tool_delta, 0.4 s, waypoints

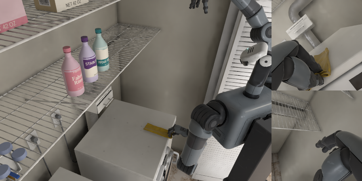R 350 263 1144, 0 100 0, -38 0 92, 96, tips 17 -13 122, 29 106 124, 6 107 125, -18 107 121. L 265 1090 984, -51 83 23, 76 56 -32, 0, tips 16 -38 124, 24 -52 125, 6 -53 126, -13 -48 121. Camera 1955, 0 58 81, 100 -1 0

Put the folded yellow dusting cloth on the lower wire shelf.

R500500500 L500469480t502480493i499512495m500507497r500500500
